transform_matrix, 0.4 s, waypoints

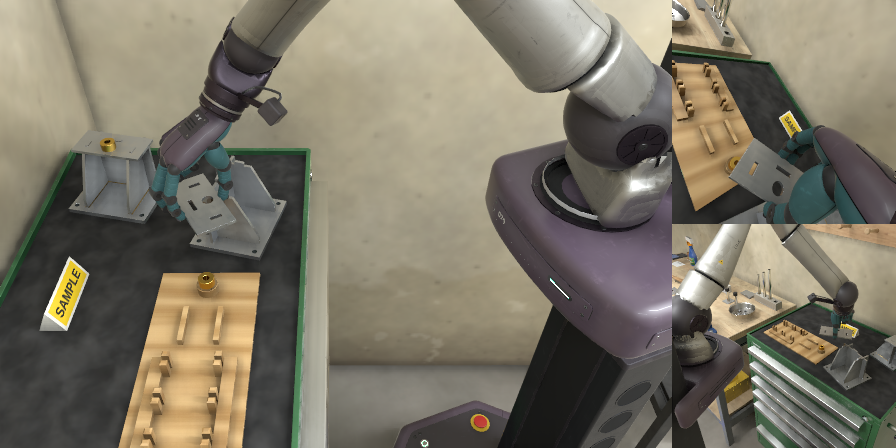R 486 -279 137, 0 0 -100, 98 19 0, 54, tips 15 12 124, 24 81 125, 7 81 125, -10 42 56, -22 42 51. Base. Camera 540 406 720, -26 -68 -69, -94 35 0
matrix: -0.193 0.981 0.000 0.486 0.981 0.193 0.001 -0.279 0.001 0.000 -1.000 0.137; gripper: 0.054; thumb: 0.015 0.012 0.124; index: 0.024 0.081 0.125; middle: 0.007 0.081 0.125; ring: -0.010 0.042 0.056; little: -0.022 0.042 0.051
base: 0.000 0.000 0.000

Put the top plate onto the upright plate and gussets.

matrix: 0.262 0.965 -0.004 0.458 0.965 -0.262 -0.004 -0.327 -0.005 -0.003 -1.000 0.138; gripper: 0.039; thumb: 0.016 0.023 0.123; index: 0.023 0.075 0.125; middle: 0.007 0.077 0.124
